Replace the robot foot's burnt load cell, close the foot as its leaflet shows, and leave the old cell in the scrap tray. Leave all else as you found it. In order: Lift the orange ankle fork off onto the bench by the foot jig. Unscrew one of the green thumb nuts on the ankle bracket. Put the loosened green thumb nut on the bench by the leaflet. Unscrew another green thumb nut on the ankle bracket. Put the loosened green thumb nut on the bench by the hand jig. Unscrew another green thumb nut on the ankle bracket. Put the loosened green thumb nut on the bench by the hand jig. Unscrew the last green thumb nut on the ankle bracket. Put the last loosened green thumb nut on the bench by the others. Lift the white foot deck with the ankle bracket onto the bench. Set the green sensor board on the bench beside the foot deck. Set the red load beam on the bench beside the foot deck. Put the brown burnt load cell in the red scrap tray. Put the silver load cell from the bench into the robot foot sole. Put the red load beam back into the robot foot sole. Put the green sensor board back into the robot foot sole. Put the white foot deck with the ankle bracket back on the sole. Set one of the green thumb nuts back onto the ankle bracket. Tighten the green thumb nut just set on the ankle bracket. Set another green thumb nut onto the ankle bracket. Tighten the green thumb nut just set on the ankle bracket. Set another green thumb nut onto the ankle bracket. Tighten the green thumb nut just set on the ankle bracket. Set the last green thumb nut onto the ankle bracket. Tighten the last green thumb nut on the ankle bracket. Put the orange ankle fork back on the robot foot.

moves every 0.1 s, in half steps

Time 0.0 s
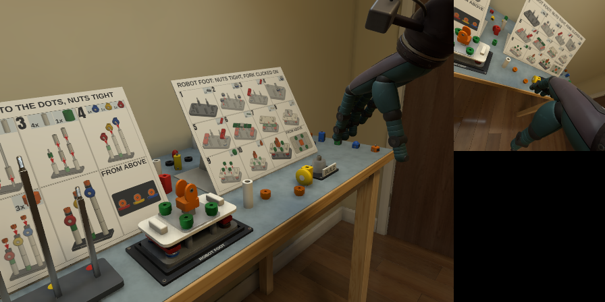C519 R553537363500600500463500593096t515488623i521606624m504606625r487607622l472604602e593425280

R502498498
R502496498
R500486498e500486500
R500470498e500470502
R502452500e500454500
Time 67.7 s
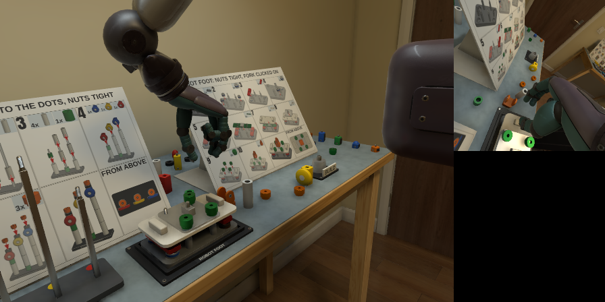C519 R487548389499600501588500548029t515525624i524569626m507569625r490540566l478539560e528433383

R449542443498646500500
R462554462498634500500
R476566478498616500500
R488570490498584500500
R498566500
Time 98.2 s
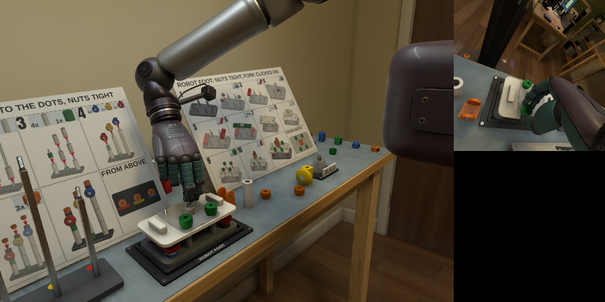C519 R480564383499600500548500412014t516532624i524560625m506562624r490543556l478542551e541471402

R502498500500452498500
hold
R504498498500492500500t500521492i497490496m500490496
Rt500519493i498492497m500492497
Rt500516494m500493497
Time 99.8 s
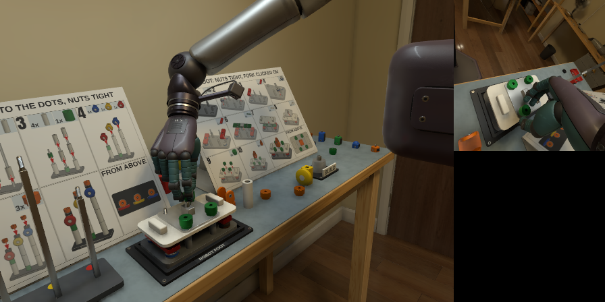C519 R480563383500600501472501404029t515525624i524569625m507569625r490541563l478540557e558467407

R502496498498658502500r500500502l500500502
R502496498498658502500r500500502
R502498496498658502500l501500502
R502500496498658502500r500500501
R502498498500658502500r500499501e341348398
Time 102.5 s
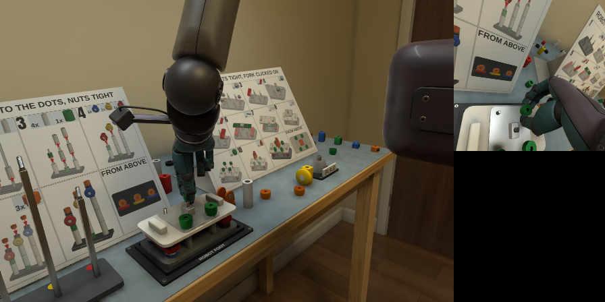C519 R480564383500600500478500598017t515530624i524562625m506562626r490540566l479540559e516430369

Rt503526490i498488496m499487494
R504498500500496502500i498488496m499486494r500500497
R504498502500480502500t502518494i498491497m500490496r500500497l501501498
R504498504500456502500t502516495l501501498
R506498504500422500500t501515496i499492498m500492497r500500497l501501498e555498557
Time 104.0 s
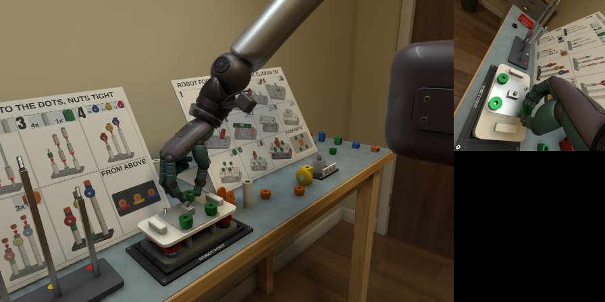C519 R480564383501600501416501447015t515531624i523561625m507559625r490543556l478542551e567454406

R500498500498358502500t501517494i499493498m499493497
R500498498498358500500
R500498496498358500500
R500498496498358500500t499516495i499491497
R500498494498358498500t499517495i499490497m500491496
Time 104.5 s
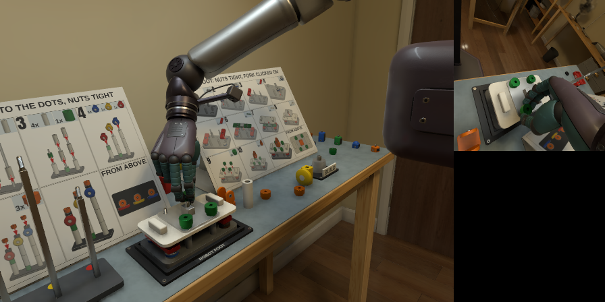C519 R480564383499600501498501400014t515532624i523562625m506560625r489543556l478542551e555471407

R502498496498368498500t500517494e388520465
R504498496498384498500
R504498498498420498500t501516495i499492498
R502496498500456498500i499493498m499492497
R502492498t501515496
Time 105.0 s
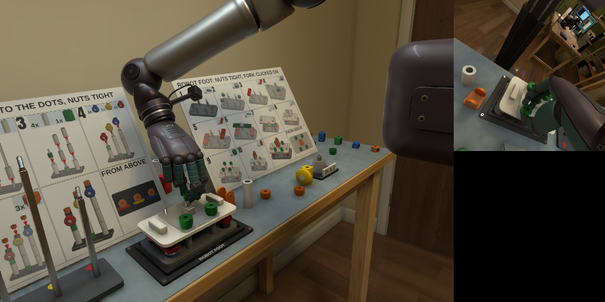C519 R480564383499600500564500423014t514531624i524561625m506560625r489543556l478542551e539473401

R502490500t501513496i499494498m500493497
Rt501512496m500494497
Rt501511497i499495499
R502498498t501510497
R502498498t501512496i499495498
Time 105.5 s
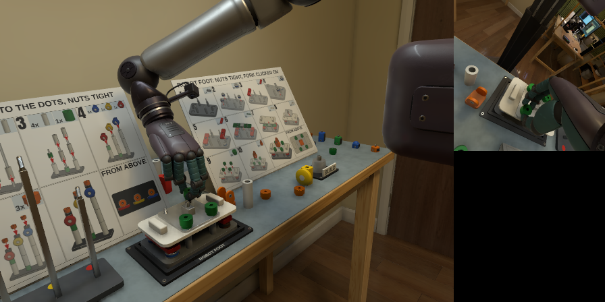C519 R480563383500600500566500425015t514531624i524561626m506560625r489543556l478542551e538472401

hold
Rt501512497
R506494500500504500500t501516496i498492498m500492497
R510482504500514500500t502521493i498490497m500490496
R528472518500534500500
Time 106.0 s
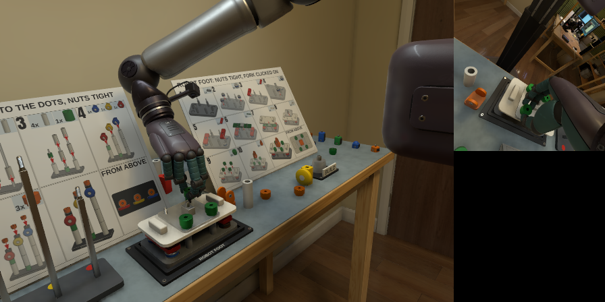C519 R481562383500600500564500423014t514532624i524561625m506560625r489543556l478542551e539471401

R556468539500558500500t501518494
R587470559500580500500t501515495i499492497m499491496
R615474579500596502500t501513496i499493498m499492497e684466536
R633480589498604502500t501511497i499494498m500493498e702472524
R643484596498604502500t501510497m500494498e706476506
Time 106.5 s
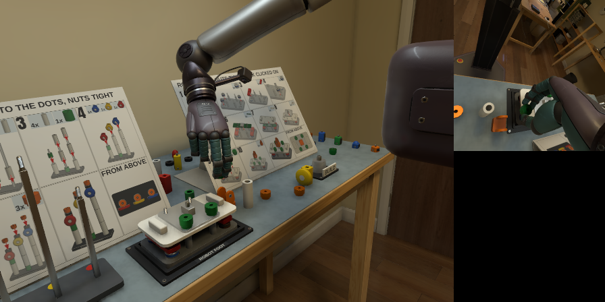C519 R497557395500600501516501401014t514532624i524561625m506560626r489543556l478542551e567465408

R645488598498604500500e700476486
R645494598500602500500t501509498i499495499m500495498
R645498598500600500500t501508498i499496499
R643500598500598500500
R643504598498598500500
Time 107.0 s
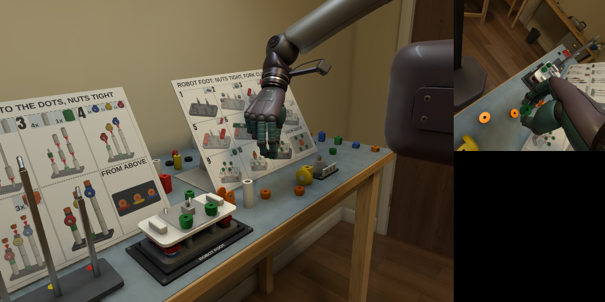C519 R526555415500600500447500415015t514531624i524561625m507560626r489543556l478542551e604460402

R643506598500598500500t500507498m499496498r500500501e631496435
R645510598500598500500l500500501
R645512596500598500500i499497499r500499502
R645516596500598500500t501509498i499496499
R643520598500600500500t501512497i499495498m500495498r500499500
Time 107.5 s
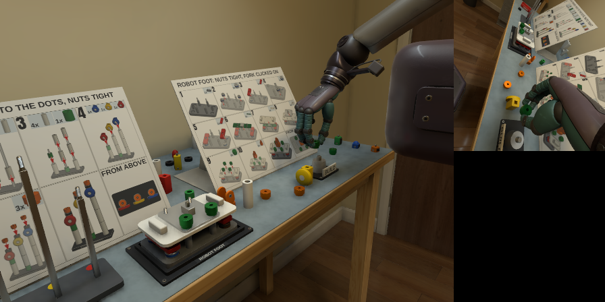C519 R555558435499600499405499468015t514530624i524561625m506560626r490542558l478542552e627459389

R641524596502600498500t501513497i499494498m500494498r500501499l501500499
R641530596502602498500
R637538594502602498500t501512497r500501499
R633550589502604500500t501510497m500495498
R617564579502598500500t500508498i499495499m500496498r500500499
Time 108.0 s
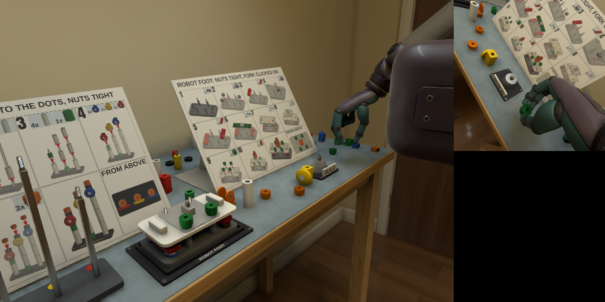C519 R584565454500600499408500538015t514531624i524561625m506560626r490543556l478542551e636461380

R589574559502584500500t500507498i499496499
R556572539502564498500t500506498r500500501l500500501
R526562518i499497499m500497499
R508544506r500499502l500499502
R500526500500506500500t501510498i499496499m500496499
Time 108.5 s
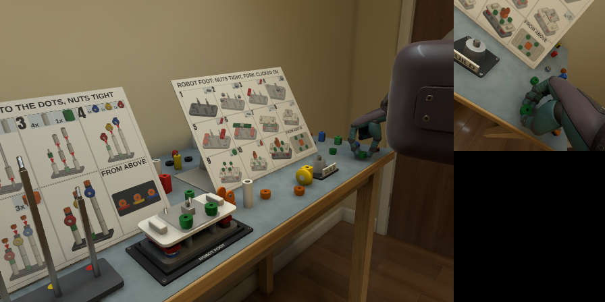C519 R596578462500600500431500573016t514530624i523561625m506560626r490543557l478541552e637467382

Rt501514496i499493498m500494497r500500499l501500500
Rm500493497l501501499
Rl500501498
Rt501512497i499494498m499495498
Rt501509498i499496499m499496499
Rt500504499i500498499m500498499
Rt500499500i500501500m501501500l501500501
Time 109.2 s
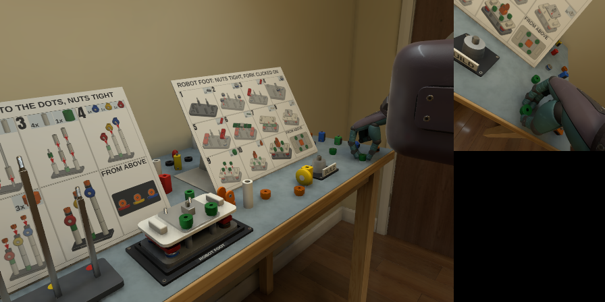C519 R596579462499600500432500573016t514530624i524561625m506560626r490543557l478542551e636468382

Rt500497500i500503500m501503500
Rt500496500i500505500m500505500
Rt501494500i500508500m500510500r500498503l500499503
Rt501496500i500505500m500507500r500497504
Rt501499500m500504500r500498506l500500504
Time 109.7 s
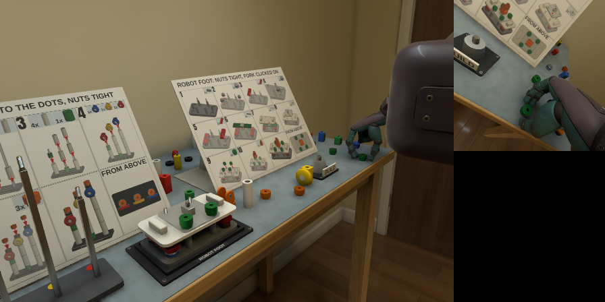C519 R596579462500600500432500573030t515524624i524569625m507569626r490540560l478541554e636469382

R500496498r500500504l501499504
R500484498r500499503l501499504
R500466498r500500502
R500442498r500500502l500499502
R498420496
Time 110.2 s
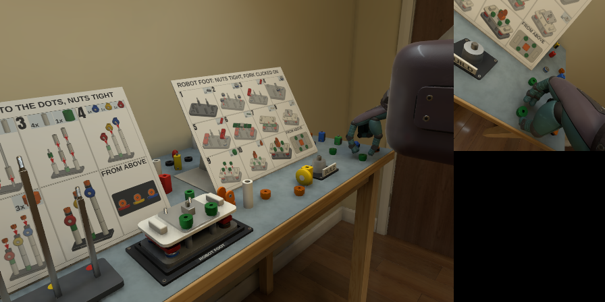C519 R596574462500600500432500573029t515525624i524569625m507569626r490540565l479539559e636465381

R488396488r500500502
R476376476
R451378453
R423394429
R397420407
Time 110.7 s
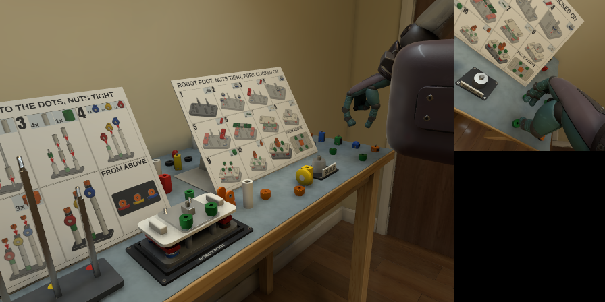C519 R587552455500600500432500573029t515525624i524569625m507569626r490540566l479539559e634444376

R381442393
R373460385
R369472381
R369480379
R367486377
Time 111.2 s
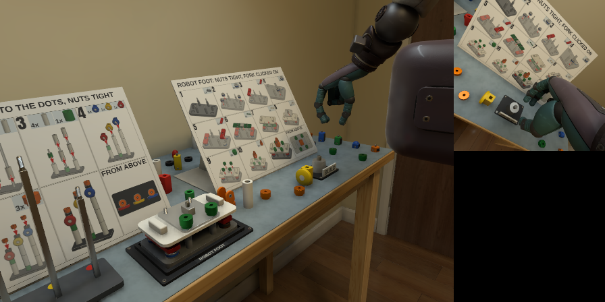C519 R561544432500600500432500573029t515525624i524569625m507569626r490540566l479539559e621425374

R367490377500502500500
R365492376500508500500
R367494381500526500500e344448524
R369496383500548500500e320458524
R379500389500568500500e304474520
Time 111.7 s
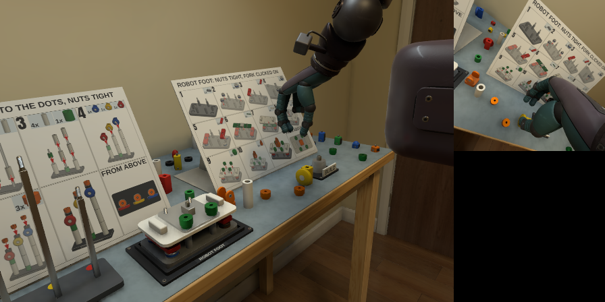C519 R533543409498600500445499583029t515525624i524569625m507569626r490540566l479539559e594413379

R391502393500584498500e298492516
R399504399500596496500e302512510
R405506405500606496500e318538516
R409510407498614496500e332558516
R413512409498626498500e344576516
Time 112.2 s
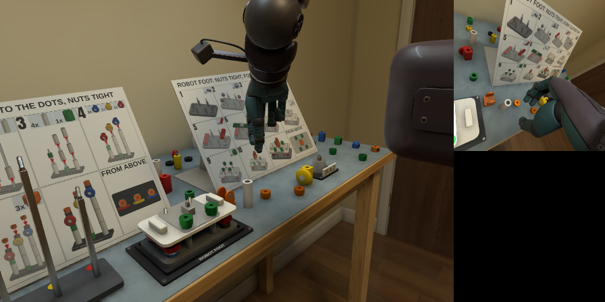C519 R512544391499600501512499599029t515525624i524569625m507569626r490540566l479539559e557416383

R415516409498636498500
R421518415498644498500
R427520423496646498500
R437524437496648500500
R445528447498648500500e450590523
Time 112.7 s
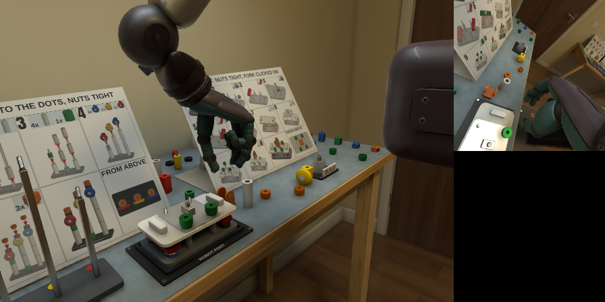C519 R498548376500600501590500544029t515525624i524569625m507569626r490540566l479539559e532433385

R456536462498648500500e478594538
R464544472498646502500e499590546
R476554484500632502500
R486562492500612502500
R492564500500578502500
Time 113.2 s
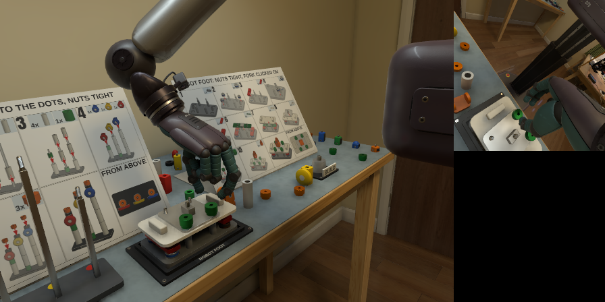C519 R492558370501600500590499457029t515525624i524569625m507569626r490540566l479539559e530449392

R498558504
R500540504
R500522502
hold
hold
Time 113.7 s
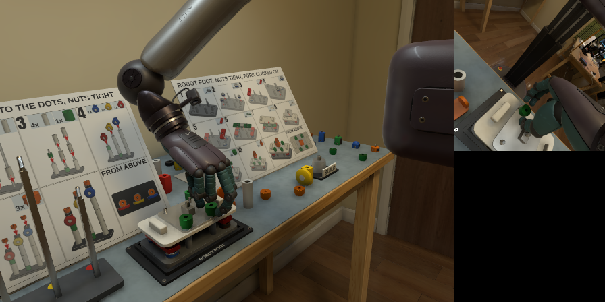C519 R491564371500600500584500446029t515525624i524569625m507569626r490540566l479539559e530455394

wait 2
R504498502t500505500i500495500m500494500
hold
R502498502t500505500i500495500m500494500
R502498502500498500500t500504500i500495500m499496500
R502500500500480500500t500502499i500499499m499498499
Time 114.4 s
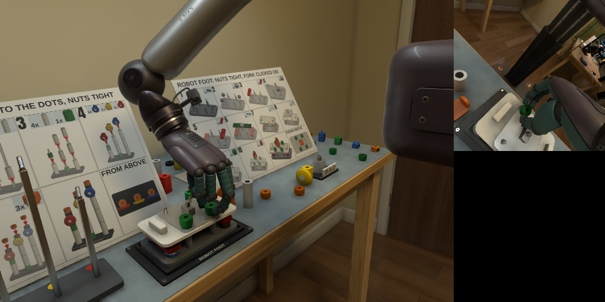C519 R491564371500600500584500446019t515530624i524563625m507563626r490540566l479539559e531455395

R502500496500454500500t501514496i499494498m499493497r500501498l500500498
R502500496500418500500t503524491i498490496m500489494r500500497l501500497
R502498494500388500500t503527489i498488496m500488494
R504498496500368500500t502529487i498486495m500487494r500500497l501501497
R504498498500358500500t501530487r500500497
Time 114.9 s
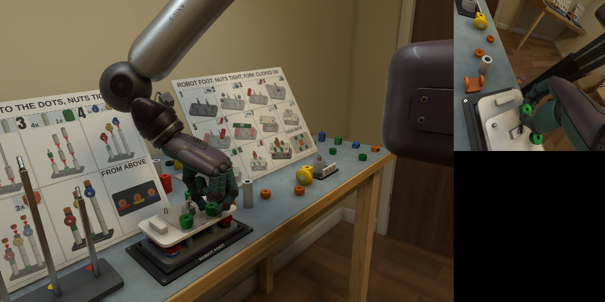C519 R491565371500600500600500499013t518533623i524561625m506561624r490540563l479539556e524452389

R506498500502354500500t500530486i497484494m499485493l500500498
R506498502502352500500t500529487i497486495r500500497l500500498
R506498502502352500500t499526489i498488496m499487494l500500498
R506498502500352498500t499524490i499489496m500489495r500501497l500501498
R504498502500352498500t499521492i499490497m500490496l500501498
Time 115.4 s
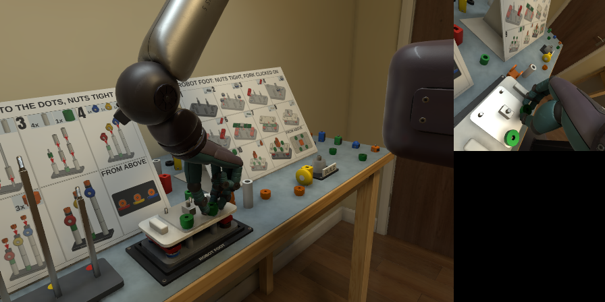C519 R491565371500600500554500584013t516532624i524560624m506560624r490540559l479540553e519443382

R504498502500352500500t499519493i498492498m500491497r500501498e524452492
R504498502502352500500t499518494i498494498m500492497l500501499
R504498502500352500500t499516494i499495498m500493497r499501499l500501499e552460519
R504498502500352500500t499515496i499496499m500495498
R504498502500352500500t499514496m500496498r499501499
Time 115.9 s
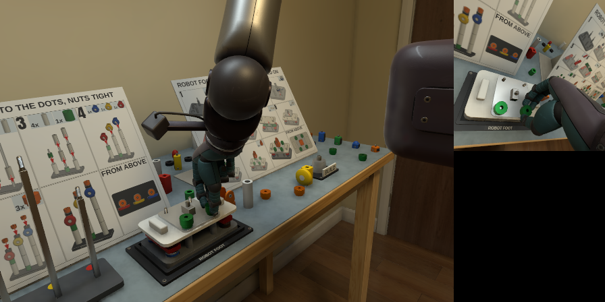C519 R491564372500600500456500590014t515530624i524559624m506559625r490542557l478542551e527434382

R504498502500352502500t500519494i499496499m500495498r500501499e603480553
R504498500500352502500
R504498500500352502500t500518494r500501499e643512574
R502498500502352502500t500517495
R504500502502354502500
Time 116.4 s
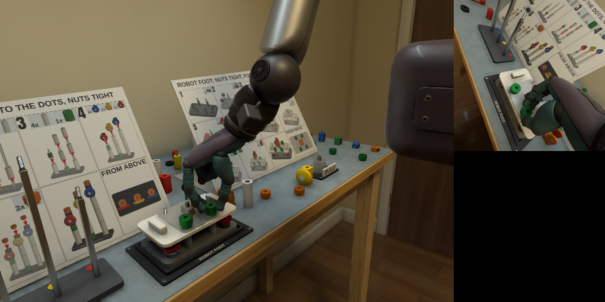C519 R491564371500600498400500509014t513530624i523559624m505560625r490543556l478542551e550433394

R504500506502356502500e685638590
R504500508504358502500e655670576
R502498508502356502500t503517495i500498499m501496498e593670553
R500498508500354502500
R498498504498354502500t501517494i499497499
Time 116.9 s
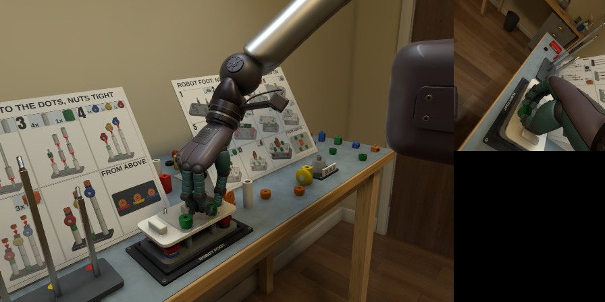C519 R491564371501600501439501421014t515531624i524560625m506561625r490543556l478542551e575461408

R498498500498354500500t500517494i498494498m500493497
R500500498498354500500t499519493i498492497m499491496
R502498498498366500500t499521493i498490497m499490496
R504498498498382498500t499522492m499489496e396518481
R504498500498418498500t499523491i498489496m500489495
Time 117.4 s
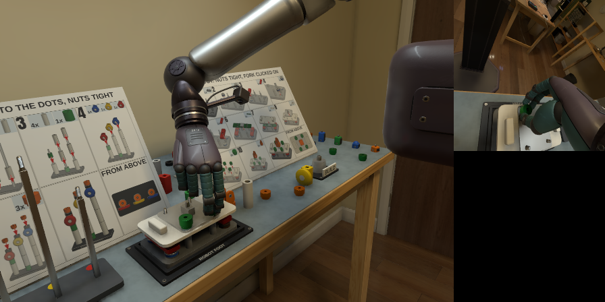C519 R491564371499600500530500405013t515533624i524561625m506561625r490543556l478542551e556471407

Rt500522491m500489495
Rt500520493i498491497m500490496
Rt500518493i499492497m500491496
hold
Rt501517494i499493497
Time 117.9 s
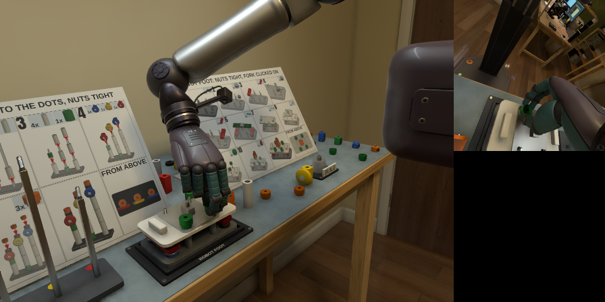C519 R491564371500600499548499412013t514532624i524560625m506561625r490543556l478542551e551471406

R502498498502502500500t500510497i499496499m500495498
R502498498502504500500t500501500i499500500m500499500
R502494498500518500500t500498500i500502500m500502500
R502490498500544500500t500496500i500504500m500504500
R502488500500576502500t501495500i500507500m500507500r500499502l500499501
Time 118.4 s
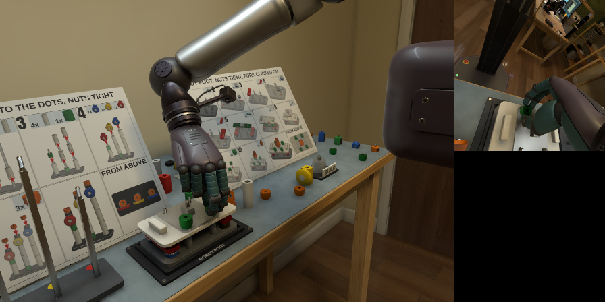C519 R491564371500600500540500408019t514529624i524563625m506563625r490543556l478542551e553471406

R502490500500610502500t501495500i500507500r500499504l500499504e604484517
R502494500500634500500t501497500i500504500l500499503e618476513
R502496500500648500500i500501501r500499506l501498505
R502496500498650500500r500500504l500500503
R502496500498648502500m501500500r500500504l500500503
